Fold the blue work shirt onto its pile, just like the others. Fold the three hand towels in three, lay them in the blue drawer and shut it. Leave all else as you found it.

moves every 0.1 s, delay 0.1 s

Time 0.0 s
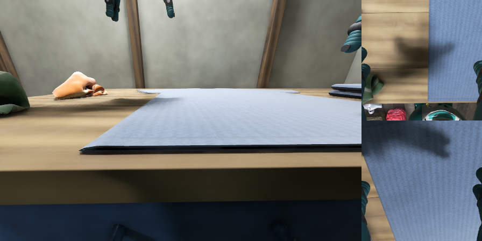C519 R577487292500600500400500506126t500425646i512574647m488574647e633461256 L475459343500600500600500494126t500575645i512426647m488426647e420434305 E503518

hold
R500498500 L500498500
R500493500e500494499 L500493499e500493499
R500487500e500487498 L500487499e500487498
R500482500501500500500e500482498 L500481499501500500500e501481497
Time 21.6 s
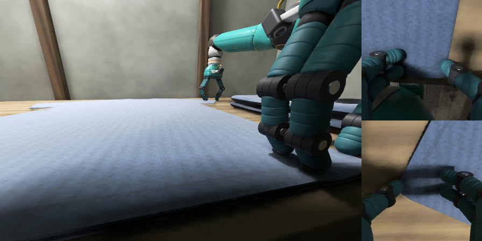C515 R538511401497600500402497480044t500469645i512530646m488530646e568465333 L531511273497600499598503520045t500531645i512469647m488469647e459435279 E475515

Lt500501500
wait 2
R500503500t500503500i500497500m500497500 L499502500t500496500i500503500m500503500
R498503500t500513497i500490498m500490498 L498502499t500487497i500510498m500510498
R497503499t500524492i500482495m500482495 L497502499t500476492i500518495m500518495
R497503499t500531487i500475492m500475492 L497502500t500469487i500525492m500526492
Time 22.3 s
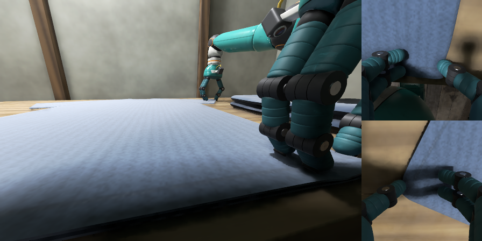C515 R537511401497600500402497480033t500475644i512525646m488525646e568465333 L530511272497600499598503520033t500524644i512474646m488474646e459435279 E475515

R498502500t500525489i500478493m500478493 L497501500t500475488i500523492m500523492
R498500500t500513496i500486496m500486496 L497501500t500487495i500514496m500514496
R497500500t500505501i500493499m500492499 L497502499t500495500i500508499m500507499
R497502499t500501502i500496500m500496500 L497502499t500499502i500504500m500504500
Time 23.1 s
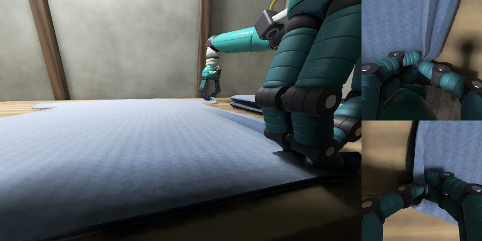C515 R535512400496600500402496480000t500494640i512507643m488508643e567465333 L528511272497600499598503520000t500506640i512491643m488491643e457435279 E475515

R497503499t500514493i500488495m500487495 L496503500t500483491i500515493m500516493
R497503500t500516492i500486495m500486494 L496503500t500482490i500517492m500517492
R497503500t500519489i500484493m500483492 L496502499t500481490m500518492
R496503499t500520488i500483492m500482491 L496502499i500517492
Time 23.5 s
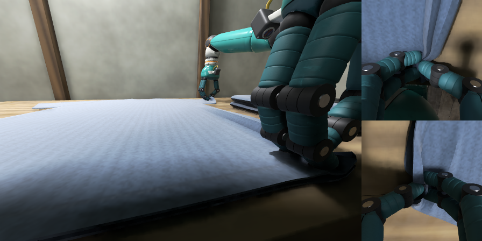C515 R534511400496600500402496480000t500494641i512506643m488507644e567466333 L527511272497600499598503520000t500505640i512492644m488492644e456435279 E475515

L497503500t500481489i500518492
L498503500i500518491m500519490
R499504500t500520488 Lt500480488
Li500518491
hold
L499502500
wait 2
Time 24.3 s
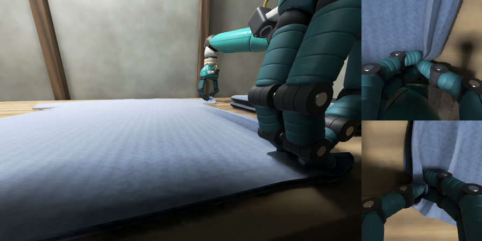C515 R533511400496600500402496480000t500495641i512506643m488507644e566466333 L526511272497600499598503520000t500504641i512492644m488492644e455434279 E475515

R499496500 L499500500
R497487500500500499500 L499497500
R494477499501500499500i500483491 L498494500i500519491
R492471498502500499500t500520488m500481491 L498492500m500520490
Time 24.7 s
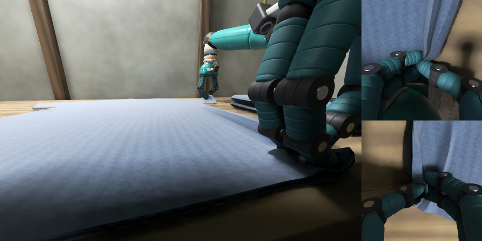C515 R532508400497600500402497480000t500495641i512506644m488507644e566464333 L525510271497600499598504520000t500504641i512493644m488492644e455434279 E475515

R489470497 L498491499
R486472497501500500500 L497491499t500480488
R483474496501500500500t500521487i500482491m500481490 L496491500i500519490
R480475496 L496492499m500520490
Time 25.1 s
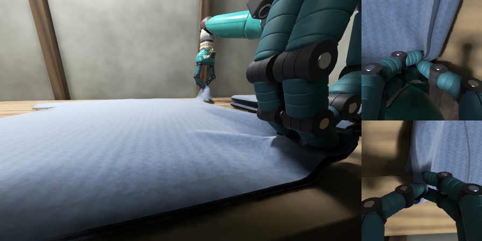C515 R527495399497600503402498480000t500495641i512506644m488507644e562459333 L524506271497600499598503520000t500504641i512493645m488492645e454432278 E475515

R478478495501500500500 L495493498
R476480495 L495494499
R474482494501500501500 L495494499t500479487
R472483493 L495494498
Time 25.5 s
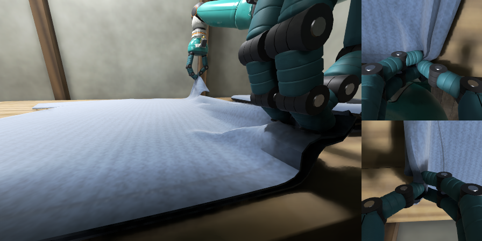C515 R517485397497600504402498480000t500495641i512506644m488507644e554453333 L522503271497600499598504520000t500504641i512493645m488492645e451430278 E475515

R472486493501500501500 L494495498m500521489
R470489493501500501500 L494496499
R470491493501500501500 L494497499
R470493493501500501500e481491496 L493497499
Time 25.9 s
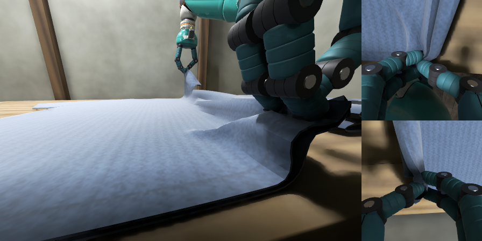C515 R504479393495600505402497480000t500495641i512506644m488507644e546450333 L520501270497600499598503520000t500504641i512493645m488492645e449429277 E475515

R469494493502500501500 L493498499
R469496492502500501500 L494499498
R468500492501500502500 L494499498
R468502493501500502500 L493500499
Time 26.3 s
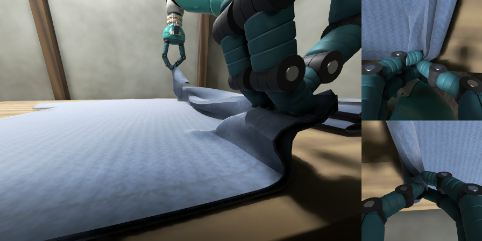C515 R490477390494600508402496479000t500495641i512506644m488507644e537447331 L517500270497600499598503520000t500504641i512493645m488492645e446428277 E475515

R469503493502500501500 L493501499
R470504493502500501500 L494501498
R470506493502500502500 L494501498
R471509493502500502500 L493502499
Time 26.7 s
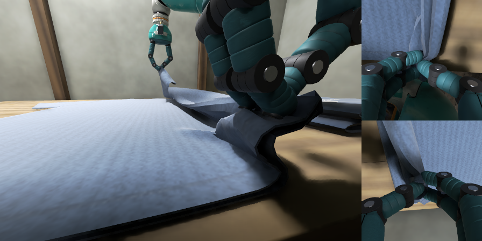C515 R477479387492599510402494480000t500495641i512506644m488507644e528447329 L514500269497600499598504520000t500504641i512493645m488492645e443428277 E475515

R471512493503500502500 L493503499
R472515493503500502500 L494504499
R473517493502500502500 L495505499
R475518493502500502500 L495505499
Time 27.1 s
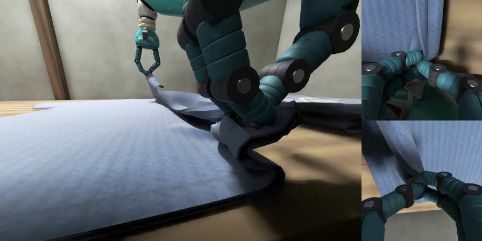C515 R464485384489598514402492479000t500495641i512506644m488507644e522450328 L511502269497600499598504520000t500504641i512493645m488492645e440429277 E475515

R476521494503500502500 L495506499
R478523495503500502500 L496507499
R482526495503500503500 L497507499
R486528496503500503500e506516505 L497508499
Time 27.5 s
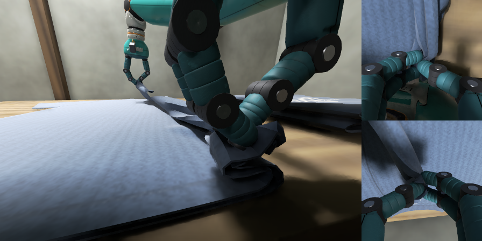C515 R453494382486598518403490479000t500495641i512506644m488507644e518456327 L509505268497600499598504520000t500504641i512493645m488492645e439430278 E475515

R490529498503500503500 L497509499
R492529498504500503500 L498509499e501500501
R495524498503500503500 L499507500
R498517499502500502500 L500506500
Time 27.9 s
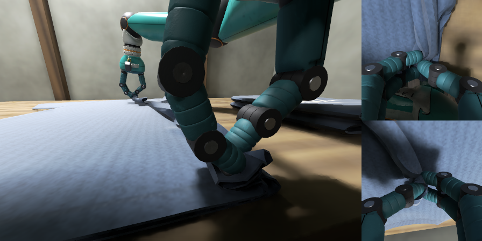C515 R449507381483596523403488478000t500495641i512506644m488507644e522465329 L508509268497600499598504520000t500504641i512493645m488492645e438432278 E475515

R499510500 L499504500
hold
hold
hold
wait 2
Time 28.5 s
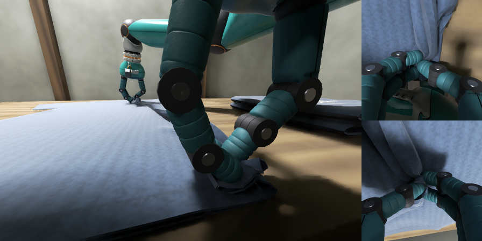C515 R449511380481595524403487478000t500495641i512506644m488507644e523468330 L508510268497600499598503520000t500504641i512493645m488492645e438432278 E475515

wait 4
R499500500t500519489i500483492m500482491 L498501500t500481488i500518490m500519490
R497499499t500509496i500493497m500492496 L496501499t500492496i500509496m500510496
R494498499t500490503i500509502m500509501 L494500498t500511503i500491501m500493501
R492497498t500488504i500510502m500509502 L492499498t500513504i500491502
R490496497t500478504i500520502m500518502 L490498498t500523504i500482502m500483501
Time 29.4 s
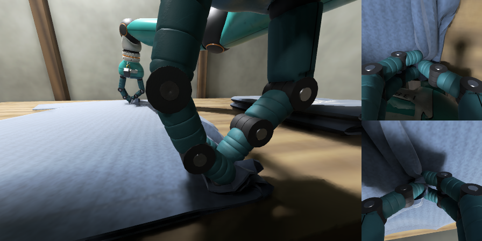C515 R448510380481595524403487478000t500494642i512506644m488507645e522467329 L507510268497600499598503520000t500504641i512493645m488492645e437432278 E475515

R491495497t500476502i500521501m500520501 L490497498t500529502i500480501m500480501
R494493498t500484500i500515500m500515500 L491496498t500527500i500485500m500485500
R498492498t500493500m500508500 L493495499t500520499m500492500
R501491497i500502500 L493493499t500503500m500497500
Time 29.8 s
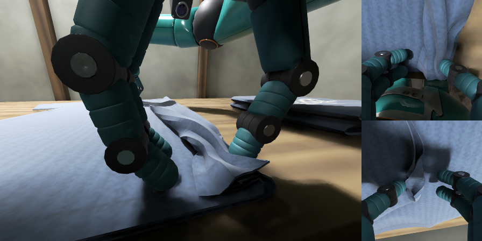C515 R444508379482595524403487478042t500469646i512528647m488528646e518465327 L502509267497600499598503520045t500534645i512472647m488472647e433431277 E475515

R502489497 L493492500t500493500
R501487496 L494491501t500490501
R501485494 L495490500
R502484493 L495488500t500496500
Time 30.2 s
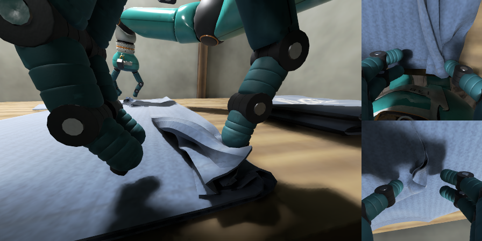C515 R444503378481595524403487478045t500468646i512530646m488530647e519463328 L499505267497600499598503520049t500535645i512469646m488470647e429430276 E475515

R503483493 L495487501
R503482492 L496486502
R503481491 L497486503
R503484492 L498489502
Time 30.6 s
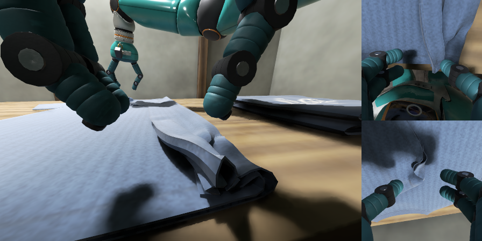C515 R445496374481595524403487478045t500468646i512530647m488530647e521460328 L497499267497600499598503520045t500532645i512469646m488470647e426428274 E475515

R503489495 L499492501
R502495498 L500495501
hold
hold
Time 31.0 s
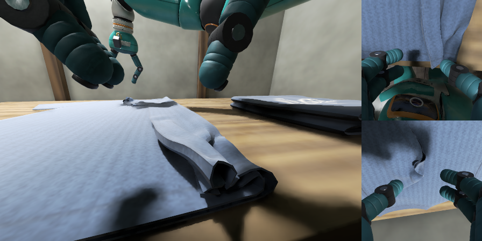C515 R447490372481595524403487478045t500468646i512530647m488530647e522458329 L497496268497600499598503520045t500532645i512469646m488470647e425426273 E475515

R499500500
hold
R500499499 L500501500
R504497498500500498500 L505504500500499501500
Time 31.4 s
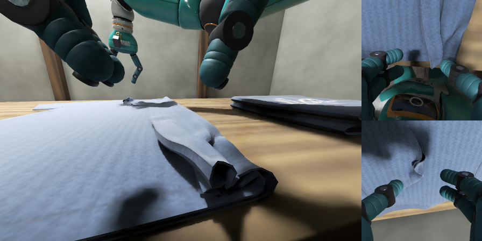C515 R446490372481595524403487478045t500468646i512530647m488530647e522458329 L497496268497600499598504520045t500532645i512469646m488470647e425426273 E475515

R508494496500500496500 L510508499
R512489492500500494500 L513513499500500501500
R514486490500501493500 L513517499500500502500
R515485489499501493500 L510518498e517504505
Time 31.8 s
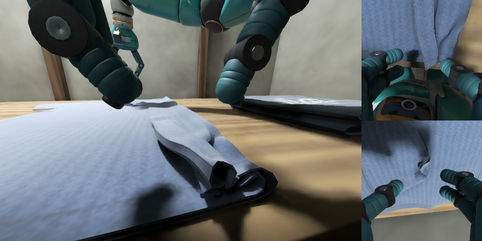C515 R450488370487596524403492478045t500468646i512530647m488530647e522456329 L500499267495600499598505520045t500532645i512469646m488470647e430427274 E475515

R515485488498501494500 L505519499500500501500e510505504
R514485487498500496500 L498519499e502508504
R513485488497500498500e510487501 L491517498e495508503
R514484488496500499500e513482500 L485511497500500500500e488504500
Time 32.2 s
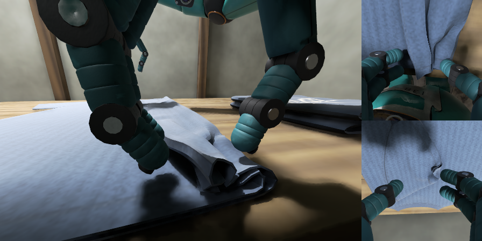C515 R456481364495597522402500479045t500468646i512530647m488530647e524452329 L502507267493600499598507520045t500532645i512469646m488470647e435430277 E475515

R514484487496500499500e514483500 L481505495
R514487488497500499500e513485500 L478502494
R513488489497500499500e514485499 L476502494
R512489489497500499500e513485499 L475502495
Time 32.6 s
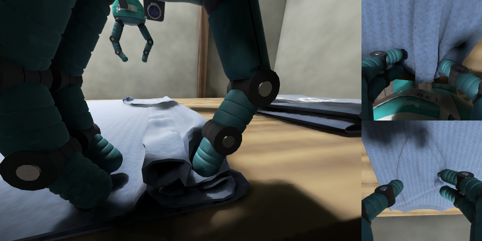C515 R462474359496598518402500479045t500468646i512530647m488530647e531444329 L495510265493600499598507520045t500532645i512469646m488470647e427430276 E475515

R512490489497500499500e512486498 L476501495
R512491489497500499500e513486498 L481498496
R512491489496500499500e513487497 L485492498
R512489487497500500500e514484496 L489483500t500499501
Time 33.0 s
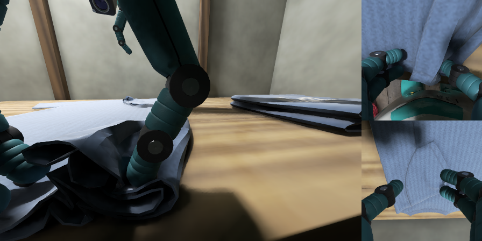C515 R468470354498599514402501479045t500468646i512530647m488530647e537438328 L485510263494600499598506521046t500532645i512469646m488470647e417430272 E475515

R513492487497500499500e514487497 L492477500
R510491489497500500500e510488497 L496477502
R507495492e507492497 L498483502
R504499496e503497499 L499491501t500500499
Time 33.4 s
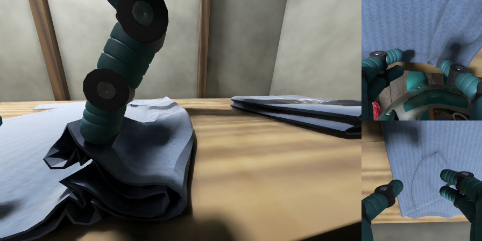C515 R473466348498600509402500479045t500468646i512530647m488530647e542432327 L481502263493600499598507521045t500531646i512469646m488470647e412427268 E475515

hold
hold
hold
E502502
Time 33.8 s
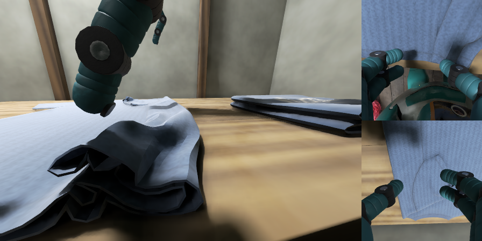C515 R474465347498600509402500479045t500468646i512530647m488530647e544431326 L481499264493600499598507520045t500531645i512469646m488470647e412425267 E475515

E518516
E542537
E562555
E564556
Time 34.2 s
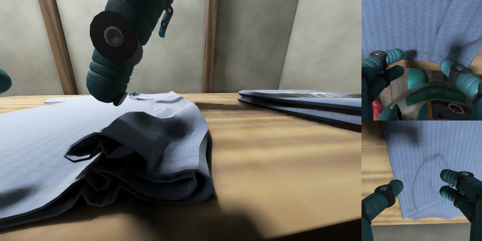C519 R482463349499600509401500486045t500468646i512530647m488530647e550430323 L484497265493600499599507514045t500531645i512469646m488470647e415424273 E479518

E545540
hold
hold
hold
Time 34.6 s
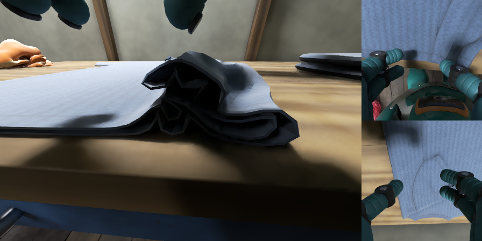C530 R509459350501600509400500508045t500468646i512530647m488530647e570425310 L492493268493600501599507492045t500531645i512469646m488470647e427419291 E491530

hold
hold
hold
L513502497499500498500t500505500i500496500m500495500
L525505495499500496500
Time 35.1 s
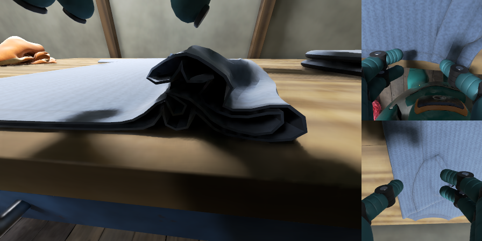C530 R510458350501600509400500509045t500468646i512530647m488530647e571425310 L493493268493600501599507491045t500531645i512469646m488470647e428419292 E492530

L523508495500500496500t500512500i500488500m500488500
L515512496500500496500
L507518498
L503522499
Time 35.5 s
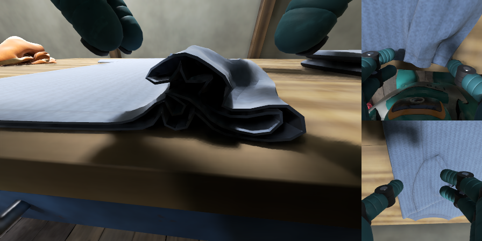C530 R510458350501600509400500509045t500468646i512530647m488530647e571425310 L502497266499600500600501491066t500542645i512459646m488459647e435421294 E492530

L501515500500500499500
L500505500
hold
hold
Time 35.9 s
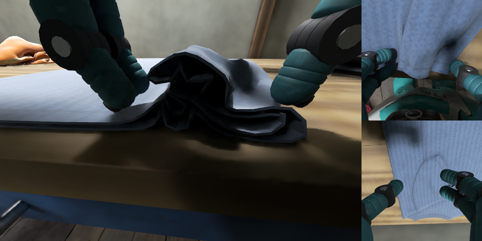C530 R510459350501600509400500509045t500468646i512530647m488530647e571425310 L503502266500600500600500491069t500544645i512457646m488457647e437425296 E492530

hold
L500501500
L500502500
L500502500
L500502500
L500502500
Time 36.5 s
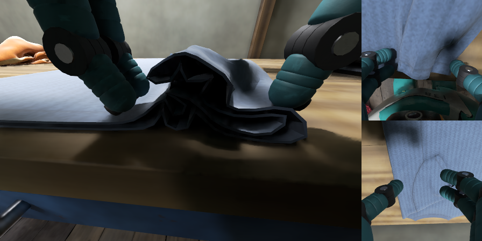C530 R510459350500600509400500509045t500468646i512530647m488530647e571425310 L503503266500600500600500491069t500544645i512457646m488457647e437425296 E492530

L500502500
hold
L500501500
L500501500
